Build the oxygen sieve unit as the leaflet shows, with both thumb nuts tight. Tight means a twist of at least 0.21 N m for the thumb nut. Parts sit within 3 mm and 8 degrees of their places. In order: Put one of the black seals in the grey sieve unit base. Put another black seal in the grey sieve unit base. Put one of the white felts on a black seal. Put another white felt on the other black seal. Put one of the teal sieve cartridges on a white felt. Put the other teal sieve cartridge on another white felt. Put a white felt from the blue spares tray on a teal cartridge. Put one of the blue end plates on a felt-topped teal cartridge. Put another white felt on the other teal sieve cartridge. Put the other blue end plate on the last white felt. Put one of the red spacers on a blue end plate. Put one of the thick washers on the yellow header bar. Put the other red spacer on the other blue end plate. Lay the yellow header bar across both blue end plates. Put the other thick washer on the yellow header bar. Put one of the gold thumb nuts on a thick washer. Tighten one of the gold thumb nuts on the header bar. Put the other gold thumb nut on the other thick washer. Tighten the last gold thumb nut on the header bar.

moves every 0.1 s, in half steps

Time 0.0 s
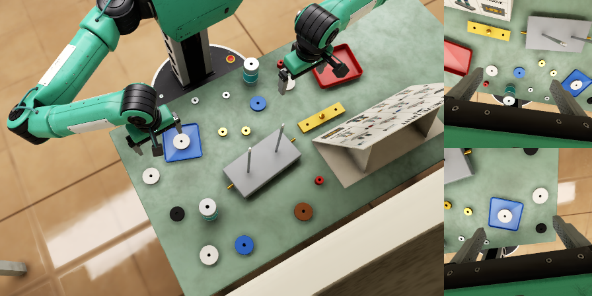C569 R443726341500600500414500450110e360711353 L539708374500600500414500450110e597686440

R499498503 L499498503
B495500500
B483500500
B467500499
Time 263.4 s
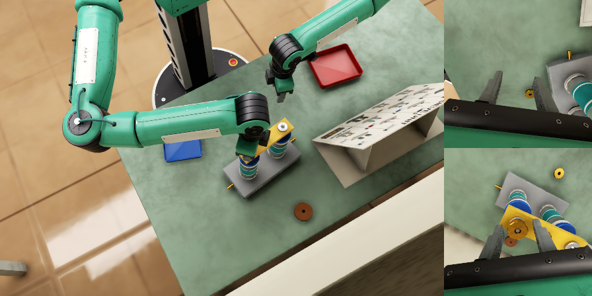C569 R505727334500600500530500595048e412684334 L530754392500600500515500401050e606687443

R498498501500436500500
R499498503500438500500
R501498502500438500500
R499498503500436500500
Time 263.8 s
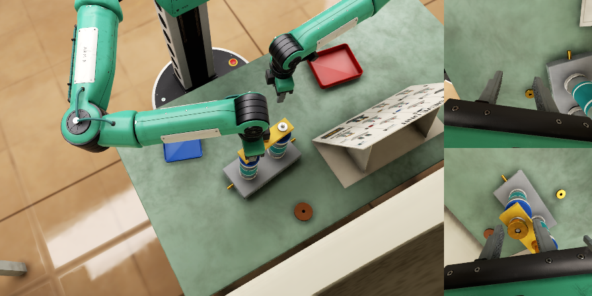C569 R505727333501600500479500598048e412683334 L530754392500600500515500401050e606687443

R499498503500450500500
R499498503500476500500
hold
hold
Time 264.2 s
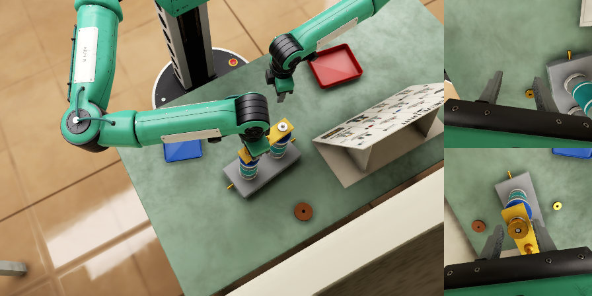C569 R505727334501600501457500590048e412682334 L530754392500600500515500401050e606687443

hold
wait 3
R498498501500500500494
hold
R498498501498500501494
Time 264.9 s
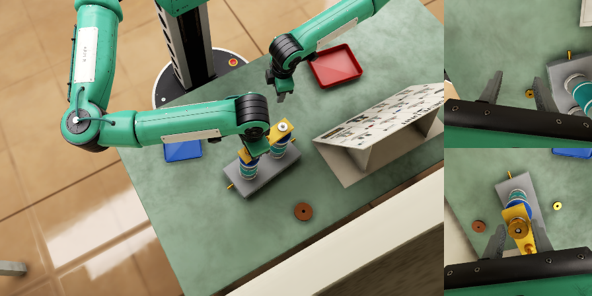C569 R505727333501600501457500590042e412682334 L530754392500600500515500401050e606687443

R499498503497500499494
R499498503499500498494
R499498503500500500494
R499498503500500500494
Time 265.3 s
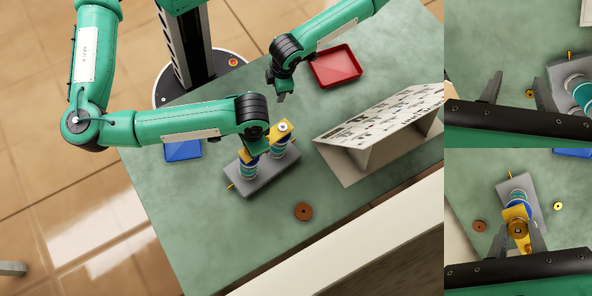C569 R505727334501600500457500590031e412682334 L530754392500600500515500401050e606687443

R499498503500500500494
hold
hold
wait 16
R499498503500518500500
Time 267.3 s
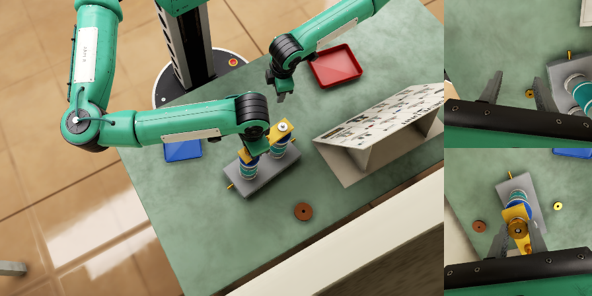C569 R505727334501600500457500590031e412682334 L530754392500600500515500401050e606687443

R499498503500550500500
R499498503500572500500
R499498503500580500500
R499498503500582500500
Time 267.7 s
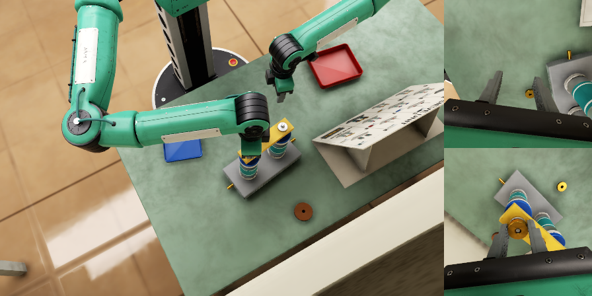C569 R505727334501600500509500600031e412683334 L530754392500600500515500401050e606687443

R499498503500582500500
R499498503502582499500
R499498503502582499500
R499498503500582500500
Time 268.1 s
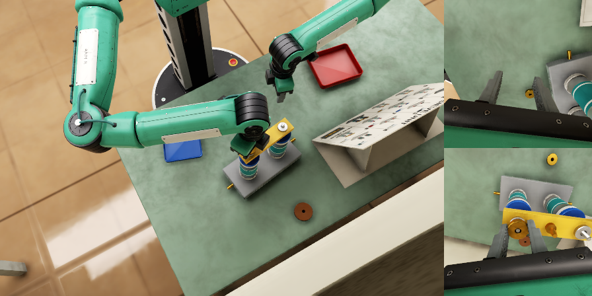C569 R505727334501600500564500577031e412685335 L530754392500600500515500401050e606687443

R499498503500580500500
R499498503500580500500
R499498503500582500500
R499498503500582500500
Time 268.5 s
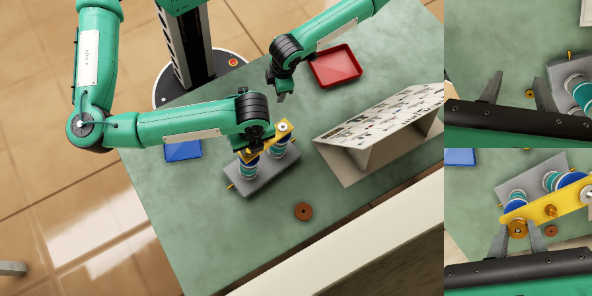C569 R505727334500600499596500528031e413687335 L530754392500600500515500401050e606687443

R498498501500582500500
R498498501502582499500
R498498501502582499500
R498498501500582500500
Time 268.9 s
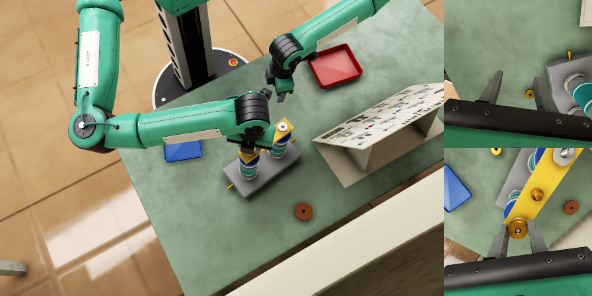C569 R505727334500600500597500476031e413689335 L530754392500600500515500401050e606687443

R499498503500582500500
R499498503500582500500
R499498503500580500500
R499498503500580500500
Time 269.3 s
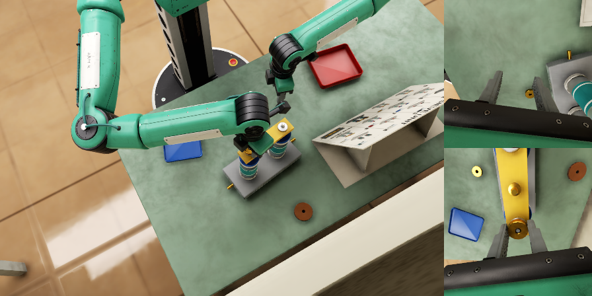C569 R505727334500600500561500421031e414691336 L530754392500600500515500401050e606687443

R498498501500564500500
R498498501500532500500
hold
hold
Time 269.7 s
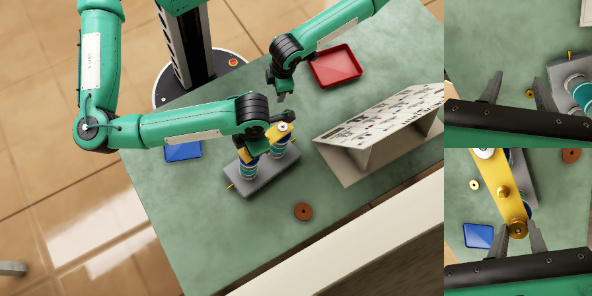C569 R505727334500600500543500410031e414692336 L530754392500600500515500401050e606687443

R498498501500500500517
hold
hold
R499498503
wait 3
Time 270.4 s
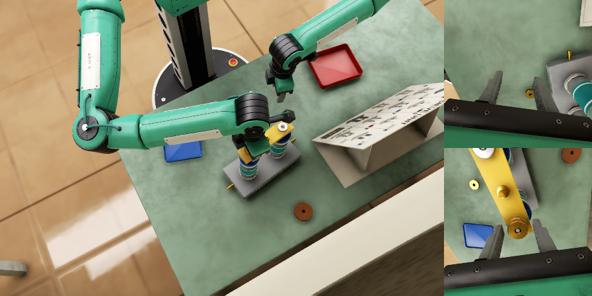C569 R505727334500600500543500410048e414692336 L530754392500600500515500401050e606687443

hold
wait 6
R499498503500486500500
R499498503500462500500
R498498501500444500500
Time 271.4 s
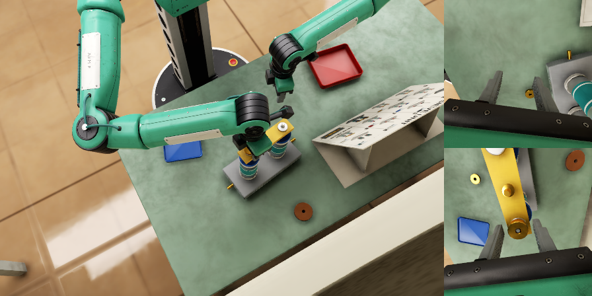C569 R505727334500600500558500419048e414692336 L530754392500600500515500401050e606687443

R498498501500438500500
R499498503499436498500
R499498503499436498500
R499498503500436500500
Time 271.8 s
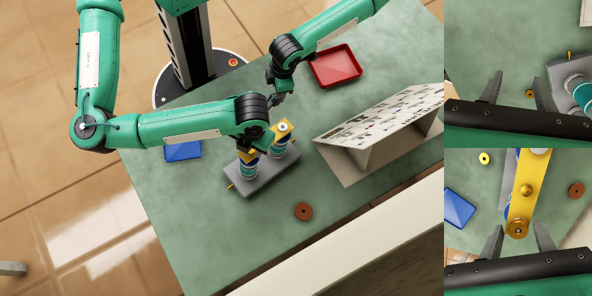C569 R505727334501600500586499449048e413690336 L530754392500600500515500401050e606687443

R499498503498438501500
R501498502498438501500
R500498500500438500500
R498498501500436500500
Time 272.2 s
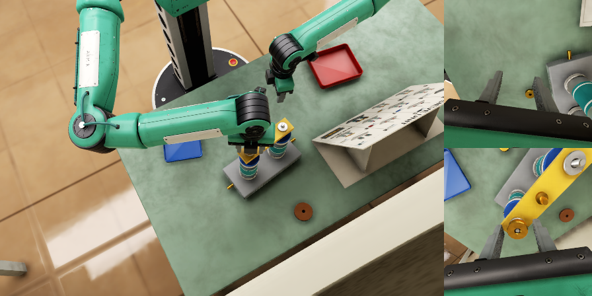C569 R505727334500600500600500498048e413689335 L530754392500600500515500401050e606687443

R498498501500436500500
R499498503500438500500
R499498503500438500500
R499498503499436498500
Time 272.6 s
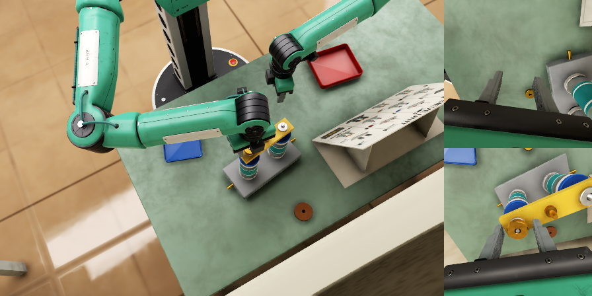C569 R505727334500600500590500543048e413687335 L530754392500600500515500401050e606687443

R498498501499436498500
R498498501500438500500
R499498503500438500500
R499498503500436500500
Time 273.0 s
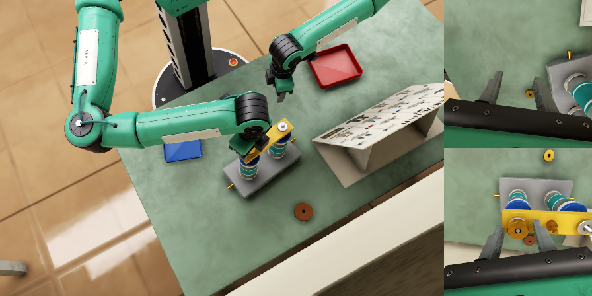C569 R505727334501600500566500575048e412686335 L530754392500600500515500401050e606687443

R498498501500436500500
R498498501500438500500
R499498503500438500500
R499498503500436500500
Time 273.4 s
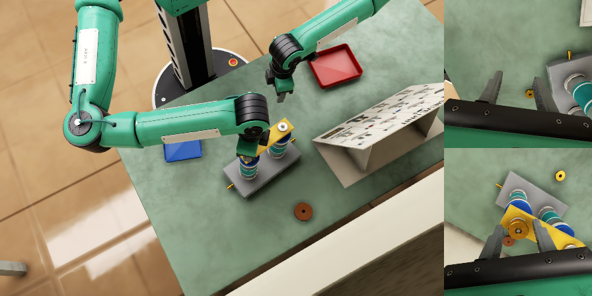C569 R505727333501600500525500597048e412685334 L530754392500600500515500401050e606687443

R499498503500436500500
R499498503499438498500
R499498503499438498500
R499498503500436500500
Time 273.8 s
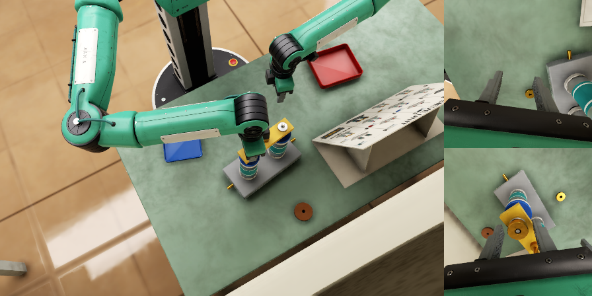C569 R505727334501600500479500598048e412684334 L530754392500600500515500401050e606687443

R499498503500450500500
R499498503500476500500
hold
hold
hold
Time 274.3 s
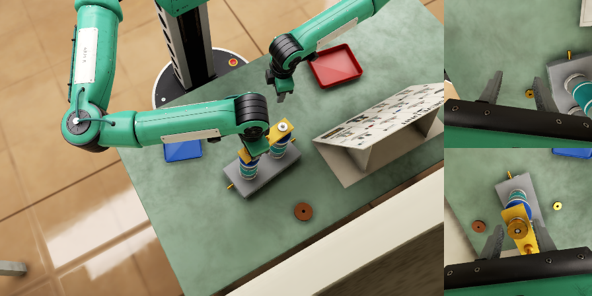C569 R505727334501600500457500590048e412683334 L530754392500600500515500401050e606687443

R501498502
hold
hold
R498498501
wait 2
R499498503500500500494
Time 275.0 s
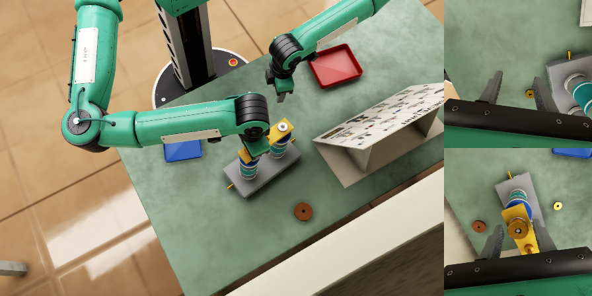C569 R505727333501600500458500591048e412683334 L530754392500600500515500401050e606687443

hold
R499498503500500500494
R498498501500500500494
hold
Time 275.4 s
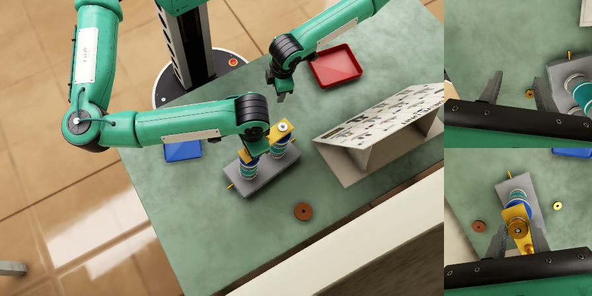C569 R505727334501600501458500591035e412683334 L530754392500600500515500401050e606687443

R499498503500500500494
R499498503
R499498503498500501494
hold
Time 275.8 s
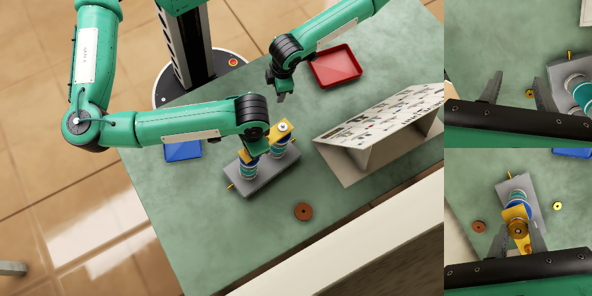C569 R505727333501600500458500591031e412683334 L530754392500600500515500401050e606687443

hold
hold
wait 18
R499498503499518498500
R499498503499550498500
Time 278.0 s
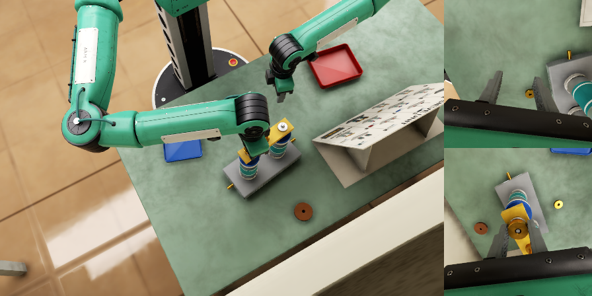C569 R505727333501600500466500594031e412683334 L530754392500600500515500401050e606687443

R499498503500572500500
R499498503500580500500
R499498503500582500500
R501498502500582500500
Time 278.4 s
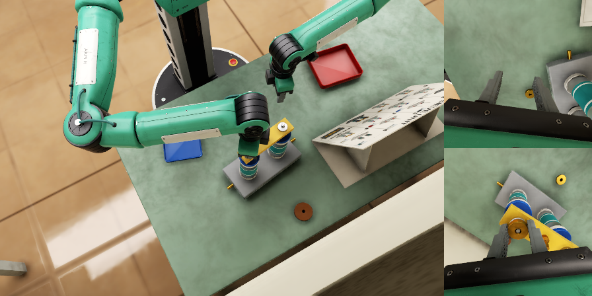C569 R505727334501600500524500597031e412685334 L530754392500600500515500401050e606687443

R501498502500580500500
R499498503500580500500
R498498501500582500500
R498498501500582500500
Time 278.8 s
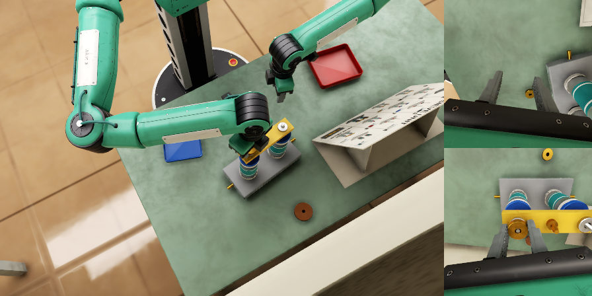C569 R505727334500600500574500567031e413686335 L530754392500600500515500401050e606687443

R498498501500582500500
R498498501500582500500
R498498501500582500500
R498498501500582500500
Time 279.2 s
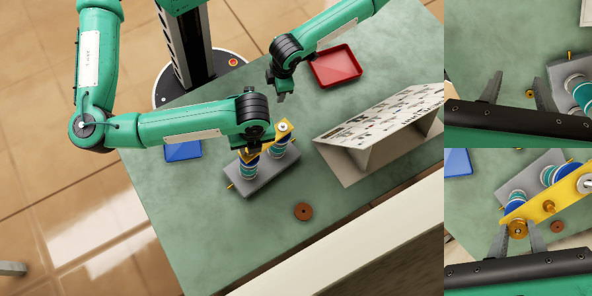C569 R505727334500600500599500513031e413688335 L530754392500600500515500401050e606687443

R499498503500582500500
R499498503500582500500
R499498503500580500500
R498498501500580500500
